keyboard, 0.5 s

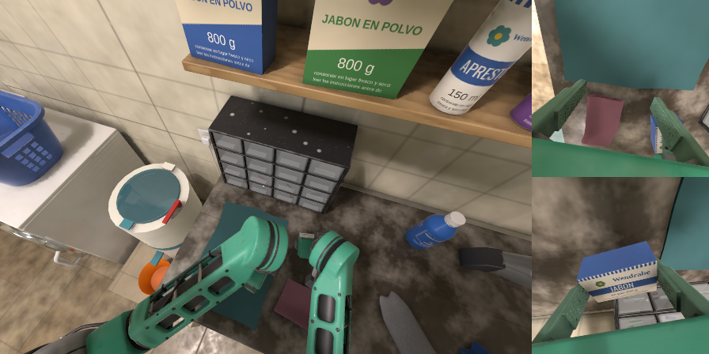R 145 678 181, 4 94 34, -99 0 12, 89. L -8 626 106, 0 100 0, 48 0 88, 101. Base. Camera 750, 0 85 53, 100 0 0

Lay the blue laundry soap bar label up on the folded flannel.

R> a13 s114 e14 x15
